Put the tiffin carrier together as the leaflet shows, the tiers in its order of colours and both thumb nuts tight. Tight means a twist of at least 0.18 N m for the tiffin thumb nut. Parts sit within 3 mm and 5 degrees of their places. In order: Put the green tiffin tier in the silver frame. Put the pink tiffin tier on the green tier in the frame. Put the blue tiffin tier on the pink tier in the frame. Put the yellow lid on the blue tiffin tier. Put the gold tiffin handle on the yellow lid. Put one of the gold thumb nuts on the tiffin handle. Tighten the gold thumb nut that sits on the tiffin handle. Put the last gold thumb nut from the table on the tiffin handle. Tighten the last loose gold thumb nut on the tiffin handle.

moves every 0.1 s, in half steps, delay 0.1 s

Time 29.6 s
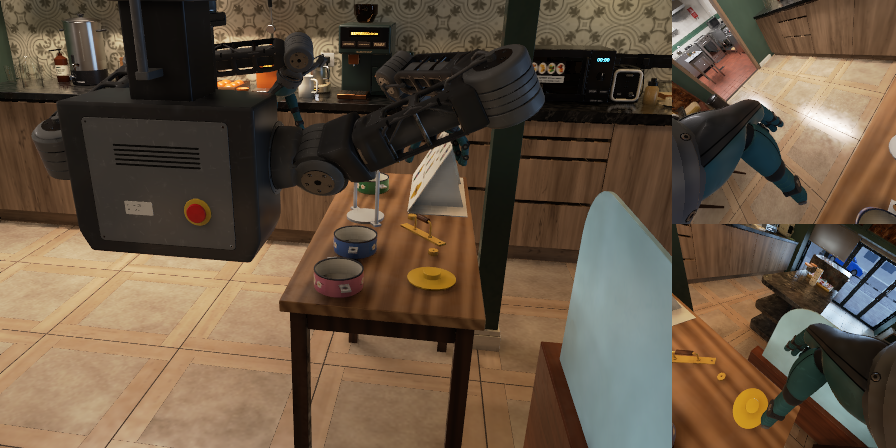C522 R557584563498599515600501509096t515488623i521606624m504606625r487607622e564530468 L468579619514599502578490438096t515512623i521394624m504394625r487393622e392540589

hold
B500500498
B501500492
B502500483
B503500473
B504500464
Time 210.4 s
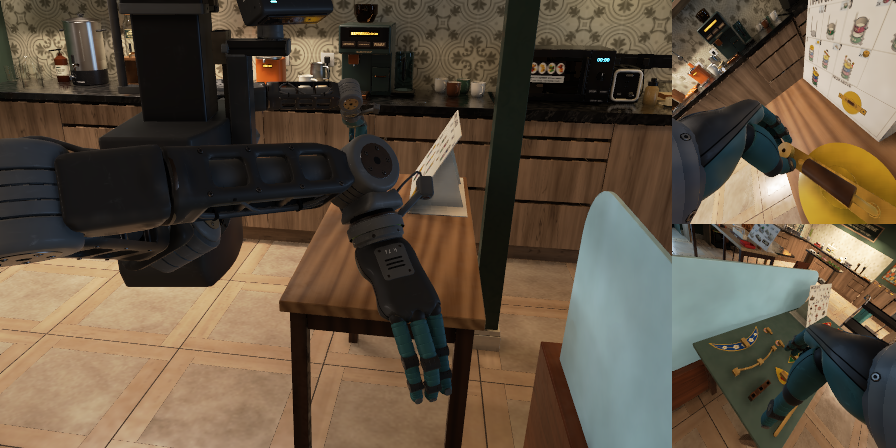C522 R524594388514599505527501404096t515488623i521606624m504606625r487607622e431540364 L520613686500600500464500407021t515472625i524436625m506436626r490460564e421563639

L498502500500594500500r500500497
L498500500500588498500t499488497m499507497
L498500500498586498500r500500497
L498502500500584500500
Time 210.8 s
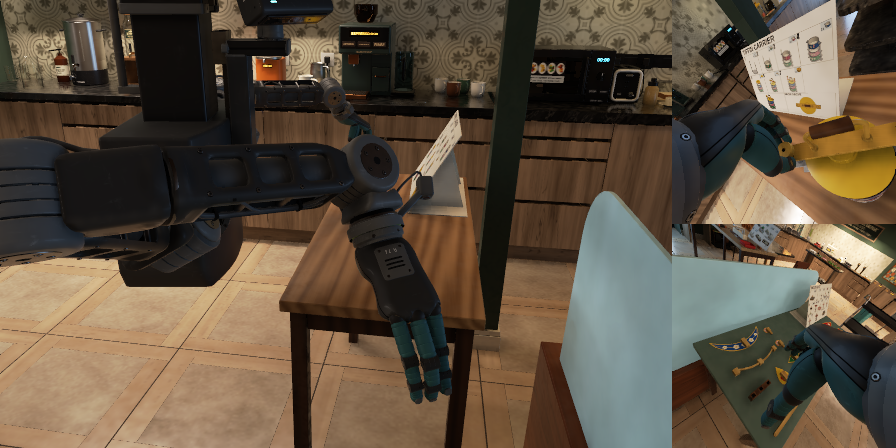C522 R524594388514599505527501404096t515488623i521606624m504606625r487607622e431540364 L519613686500600500411500454020t516471624i524436625m506435625r490460561e416564637

L500502502500588500500r500499497
L500502502500592500500
L502502502500598500500
L502500500500606500500r500499498
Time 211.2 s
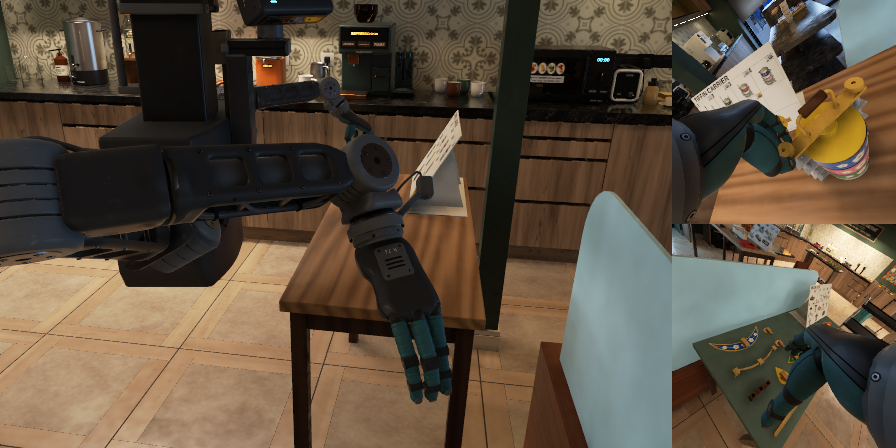C522 R524594388514599505527501404096t515488623i521606624m504606625r487607622e431540364 L519613687500600500401500515020t516471624i524436625m506436625r490459558e425570640

L504500501500600500500
L502500498500562500500
L502500498500524500500
hold
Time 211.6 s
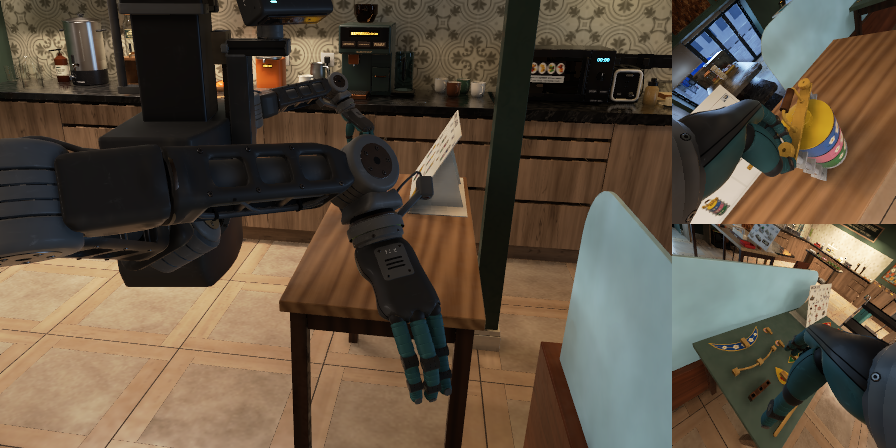C522 R524594388514599505527501404096t515488623i521606624m504606625r487607622e432540364 L519613687501600500418501557021t516472625i524436625m506437625r490458556e438573642

hold
L502496500500494502500t498488497i499505499m501505498r500499500
L502492502500482502500t499495499i500502500m500502500
L500492502502446500500t500501500i500499500m500499500r500501500
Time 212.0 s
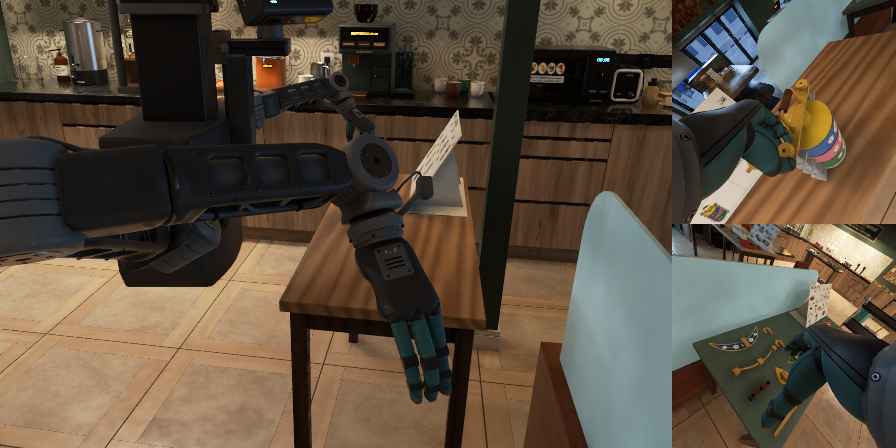C522 R524594388514599505527501404096t515488623i521606624m504606625r487607622e431540364 L519613687500600499417501556021t516472625i524436625m506436625r490457556e438573642

L500494502502410500500t501502500i500497500m499498500r500501500
L496496501500396500500t501504500i500495500m500496500
L498500500500400500500t500505500i500494500m500494500r500501503
L498500500500408498500t499503500i500494500r500501505
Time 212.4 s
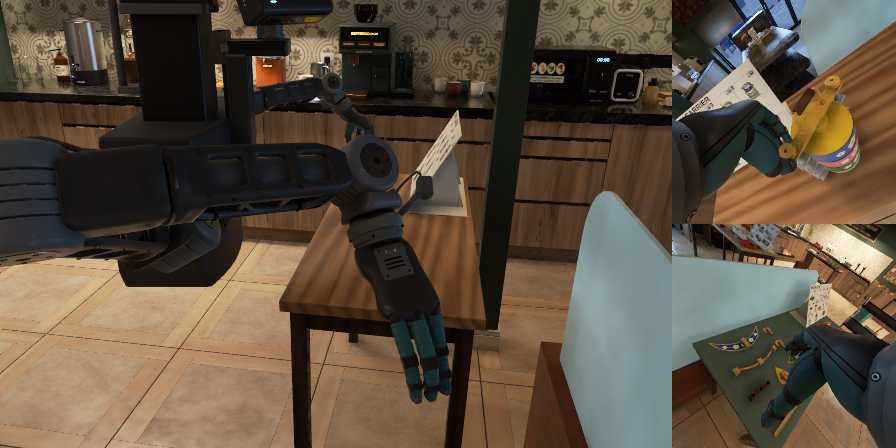C522 R524594388514599505527501404096t515488623i521606624m504606625r487607622e431540364 L519612687500600500400500500028t516476625i524433625m506433625r490458556e421567639

L500500498500412498500i500497500r500501505
L500498498500414498500r500501506e484464488
L502500498500414500500i500501500r500500505
L502500500500412500500r500500504e516484501
